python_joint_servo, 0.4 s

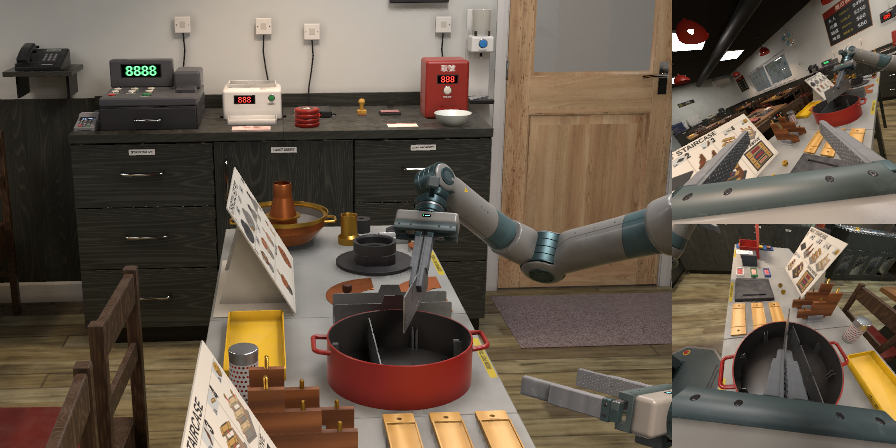R joints 54 35 -27 98 -83 91 -38, 631 -139 182, 4 78 -63, 100 -5 0, 2. L joints -33 36 72 137 118 -60 134, 360 443 266, 84 -53 -7, -53 -81 -24, 128. Torso joints 581. Base. Camera 398 1655 829, 21 -94 -28, -98 -21 0
right.servo_j([0.943, 0.613, -0.474, 1.702, -1.446, 1.587, -0.670])
right.gripper.move(0.002)
left.servo_j([-0.584, 0.632, 1.265, 2.391, 2.060, -1.048, 2.337])
left.gripper.move(0.128)
torso.move(0.581)
base.move(0.000, 0.000, 0.000)

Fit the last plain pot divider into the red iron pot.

right.servo_j([1.003, 0.512, -0.544, 1.583, -1.352, 1.715, -0.874])
right.gripper.move(0.000)
left.servo_j([-0.584, 0.632, 1.266, 2.391, 2.061, -1.048, 2.336])
